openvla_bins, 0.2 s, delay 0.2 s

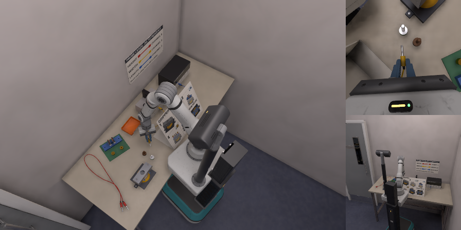R -170 177 1663, 7 77 64, -96 22 -17, 13. Base. Camera 1592, 3 -52 -85

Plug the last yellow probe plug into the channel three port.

122 123 118 133 125 140 0 128 128 128
